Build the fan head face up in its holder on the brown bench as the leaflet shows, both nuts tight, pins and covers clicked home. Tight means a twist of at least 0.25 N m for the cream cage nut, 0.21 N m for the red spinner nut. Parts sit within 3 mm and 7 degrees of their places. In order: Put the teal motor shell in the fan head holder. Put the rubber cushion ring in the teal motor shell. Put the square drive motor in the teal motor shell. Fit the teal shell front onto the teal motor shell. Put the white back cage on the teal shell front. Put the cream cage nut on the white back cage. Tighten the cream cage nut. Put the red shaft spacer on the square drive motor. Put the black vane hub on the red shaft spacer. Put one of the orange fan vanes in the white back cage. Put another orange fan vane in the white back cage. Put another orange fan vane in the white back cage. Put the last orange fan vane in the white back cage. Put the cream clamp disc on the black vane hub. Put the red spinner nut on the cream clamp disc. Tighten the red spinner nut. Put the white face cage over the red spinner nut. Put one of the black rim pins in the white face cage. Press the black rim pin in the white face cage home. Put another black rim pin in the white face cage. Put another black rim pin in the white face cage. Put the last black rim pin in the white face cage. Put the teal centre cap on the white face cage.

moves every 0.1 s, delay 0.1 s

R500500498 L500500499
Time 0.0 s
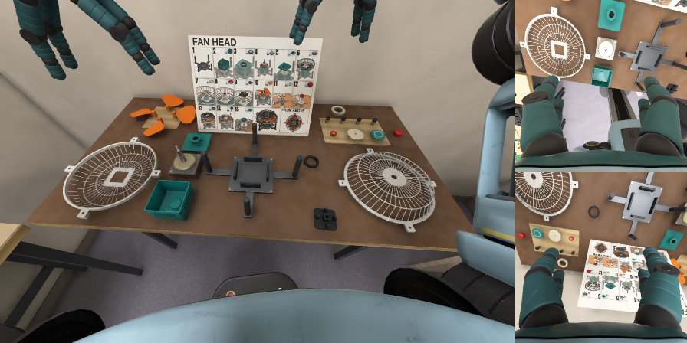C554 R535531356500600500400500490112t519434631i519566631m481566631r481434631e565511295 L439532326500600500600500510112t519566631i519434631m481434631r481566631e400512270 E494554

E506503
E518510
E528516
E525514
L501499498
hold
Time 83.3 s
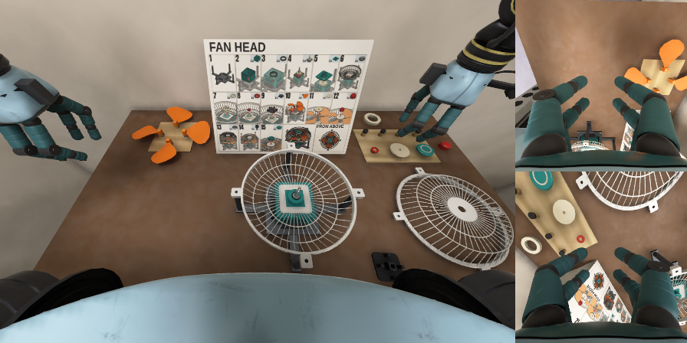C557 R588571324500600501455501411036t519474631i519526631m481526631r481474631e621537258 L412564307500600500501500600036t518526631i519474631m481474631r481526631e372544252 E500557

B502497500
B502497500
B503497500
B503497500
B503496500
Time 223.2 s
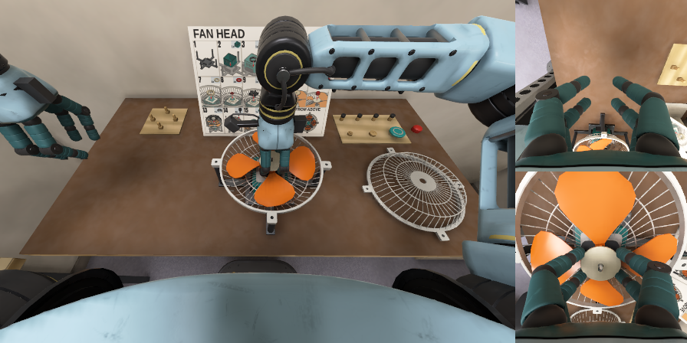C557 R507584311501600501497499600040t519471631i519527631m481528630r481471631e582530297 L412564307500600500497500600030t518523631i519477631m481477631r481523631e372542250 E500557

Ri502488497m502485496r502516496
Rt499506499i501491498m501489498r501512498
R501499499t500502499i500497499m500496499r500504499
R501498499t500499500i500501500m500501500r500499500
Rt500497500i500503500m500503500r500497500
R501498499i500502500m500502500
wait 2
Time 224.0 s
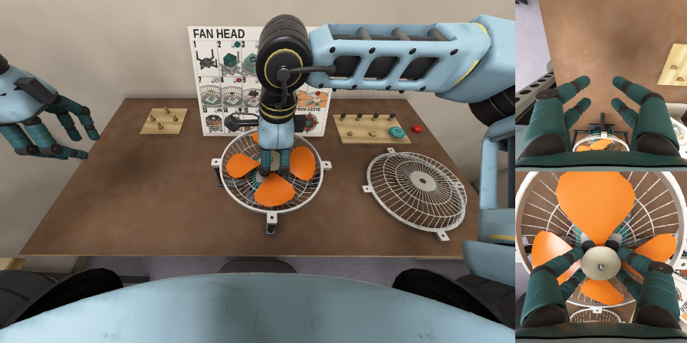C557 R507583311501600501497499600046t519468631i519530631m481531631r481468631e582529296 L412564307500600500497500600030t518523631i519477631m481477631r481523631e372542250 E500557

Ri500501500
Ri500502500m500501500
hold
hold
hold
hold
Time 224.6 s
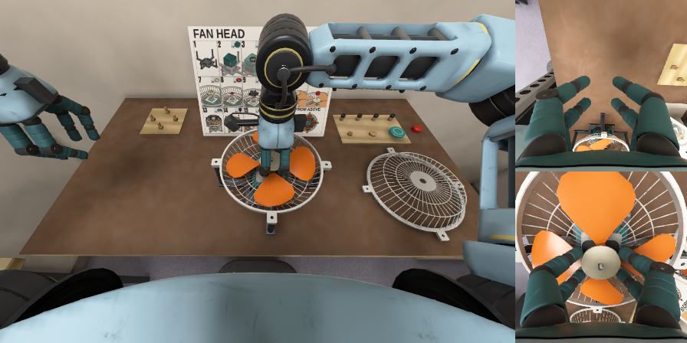C557 R507583311501600501497499600048t519468631i519532631m481532631r481468631e582529296 L412564307500600500497500600030t518523631i519477631m481477631r481523631e372542250 E500557

hold
R506488501500501500500
R512477504500502500500
R528473511500504500500
R543478518500506500500
R556488523500508500500e538504480
R561494526500509500500e539507478
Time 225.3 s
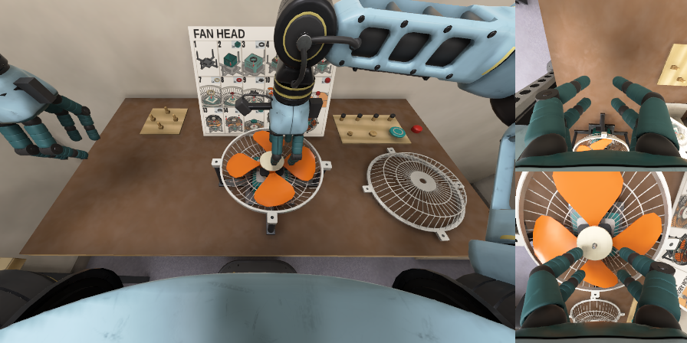C557 R512576313500600501500499600048t519468631i519532631m481532631r481468631e588528293 L412564307501600500497500600030t518523631i519477631m481477631r481523631e373542250 E500557

R562499526500510500500e537509477
R562502526500510499500e533511478
R562506526500511499500e529513479
R562508526500511499500e525513480
R561511526500510499500e522513481
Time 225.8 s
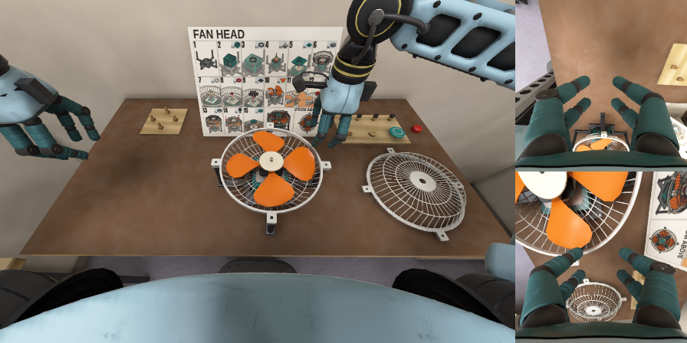C557 R540575325500600501515499599048t519468631i519532631m481532631r481468631e603532283 L412564307500600500497500600030t518523631i519477631m481477631r481523631e372542250 E500557

R560513526500509499500
R553517523500508499500
R544519518500506499500
R528515511
R515509505
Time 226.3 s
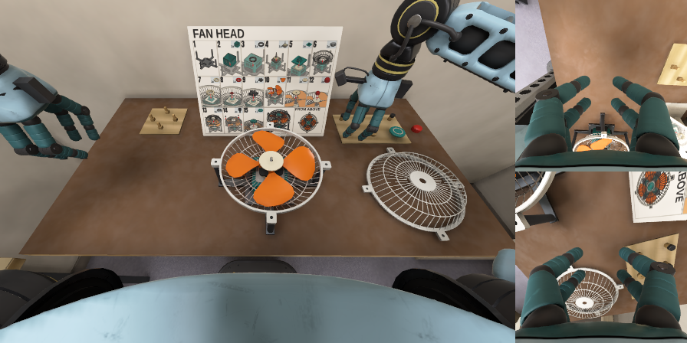C557 R563581335500600500528500596048t519468631i519532631m481532631r481468631e611538276 L412564307500600500497500600030t518523631i519477631m481477631r481523631e372542250 E500557

hold
hold
hold
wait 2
R499499499
hold
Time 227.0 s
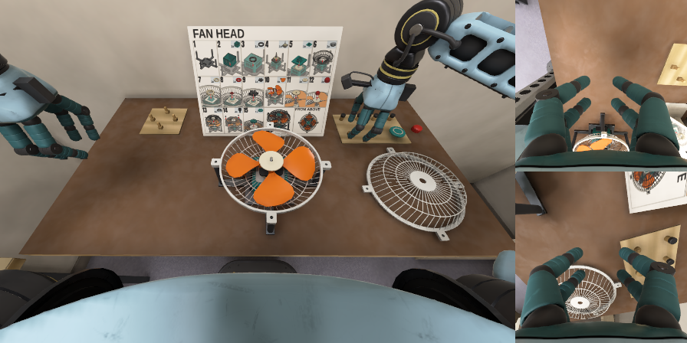C557 R567583337501600500529500596048t519468631i519532631m481532631r481468631e612539276 L412564307500600500497500600030t518523631i519477631m481477631r481523631e372542250 E500557

hold
hold
hold
B501496500
B503485500
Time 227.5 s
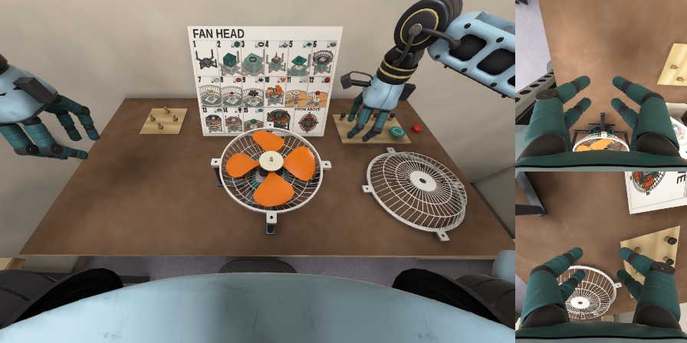C557 R567583337501600500529500596048t519468631i519532631m481532631r481468631e612539276 L412564307500600500497500600030t518523631i519477631m481477631r481523631e372542250 E500557

B506470500
B508456500
B510447500
B511442500
B511445499
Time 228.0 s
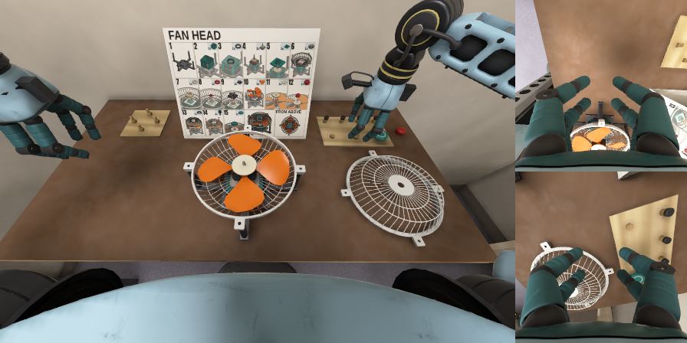C557 R567583337500600500529500596048t519468631i519532631m481532631r481468631e609539275 L412564307500600500497500600030t518523631i519477631m481477631r481523631e369542250 E500557

B509452499
B506465500
B503481500
hold
hold
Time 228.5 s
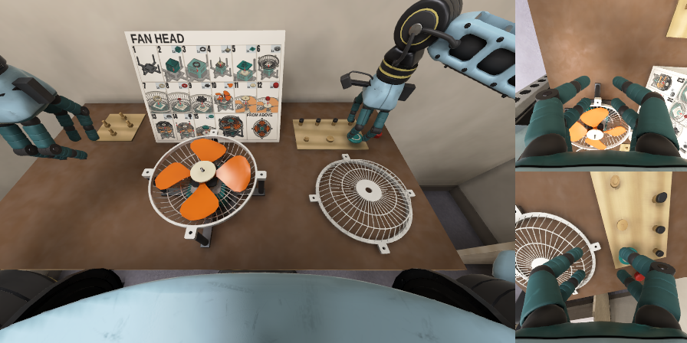C557 R566583336500600500529500596048t519468631i519532631m481532631r481468631e610539276 L411564306500600500497500600030t518523631i519477631m481477631r481523631e370542249 E500557

hold
hold
hold
hold
hold
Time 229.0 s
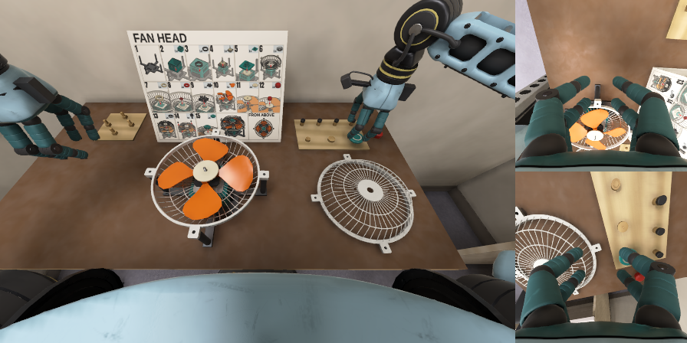C557 R567583337501600500529500596048t519468631i519532631m481532631r481468631e612539276 L412564307500600500497500600030t518523631i519477631m481477631r481523631e372542250 E500557

R499499499
hold
hold
R503500500r500501500
R515502505500502500500
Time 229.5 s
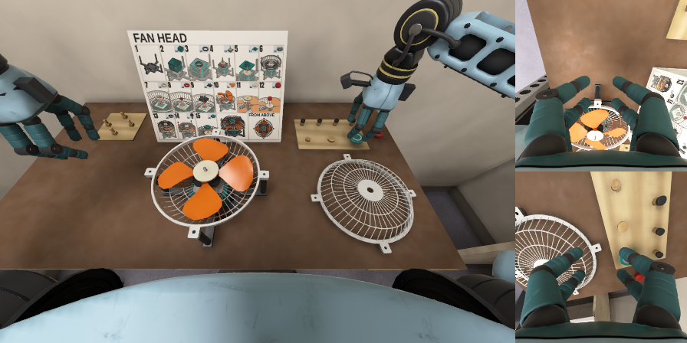C557 R567583337501600500529500596048t519468631i519532631m481532631r481468631e612539276 L412564307500600500497500600030t518523631i519477631m481477631r481523631e372542250 E500557

R530504512500504500500i500499500m500499500
R547508520500507500500t500505499i500492499m500492499r500508499
R557511524500509500500t500503500i500497500m500497500r500503500
R562515526501511500500t500508499i500488498m500488498r500512498
R563518526501511500500t500500501i500500501m500500501r500500501
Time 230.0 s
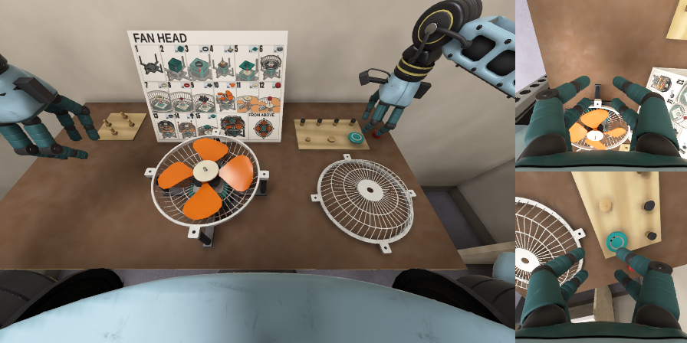C557 R580585342500600499535501594041t519471630i519528630m481528630r481472630e613541275 L412564307500600500497500600030t518523631i519477631m481477631r481523631e372542250 E500557

R561524525501511499500i500502501m500502501r500498501
R556529523501510499500
R542533518501508499500
R527534511501506499500
R512524504
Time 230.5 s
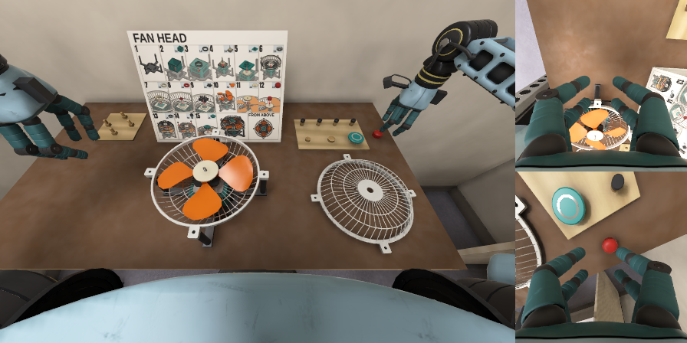C557 R605597353499600499550501587041t519471631i519528631m481528631r481472631e612545277 L412564307500600500497500600030t518523631i519477631m481477631r481523631e372542250 E500557

hold
R501503499
hold
hold
hold
hold
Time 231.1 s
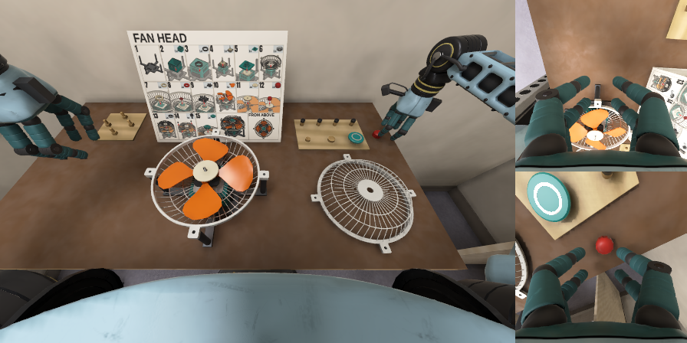C557 R607602354500600500551500586041t519471631i519529631m481528631r481472631e612547277 L412564307500600500497500600030t518523631i519477631m481477631r481523631e372542250 E500557

hold
R502506502
R504513503500499500500e496501505
R504519503
R502519502t500506500i500494500m500494500r500506500
R500513500t500503500i500498500m500498500r500503500
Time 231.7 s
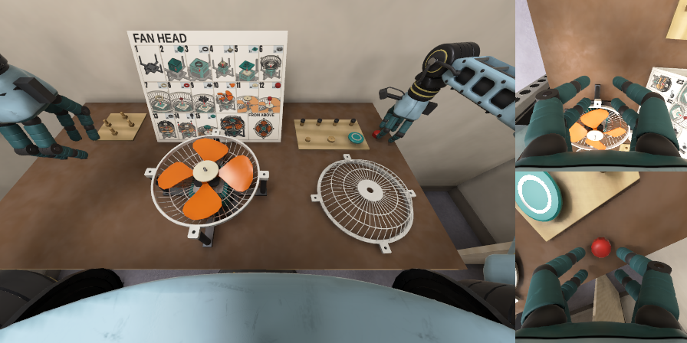C557 R608606355500600500551500586041t519471631i519529631m481528631r481472631e611547278 L412564307500600500497500600030t518523631i519477631m481477631r481523631e372542250 E500557

R500507499t500505499i500492499m500492499r500508499
Rt500505500i500495500m500495500r500505500
R500501499i500495500m500495500r500505500
R500501499t500504500i500496500m500496500r500505500
Rt500499500i500501500m500496500r500505500
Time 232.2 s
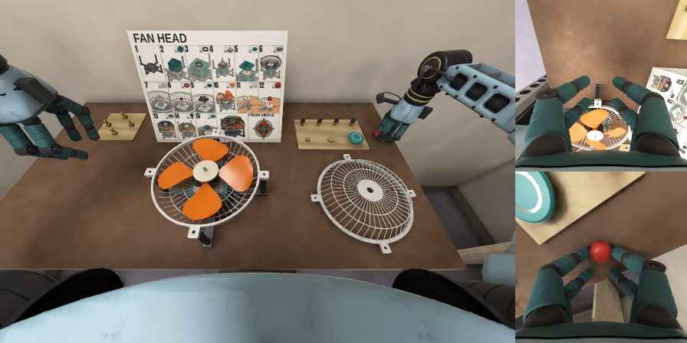C557 R608609355500600500551500586027t519478631i519522631m481521631r481479631e611548279 L412564307500600500497500600030t518523631i519477631m481477631r481523631e372542250 E500557

Rt500499500i500501500m500495500r500505500
Rr500505500
Rm500496500r500505500
Rm500496500r500505500
R500499499m500496500r500505500
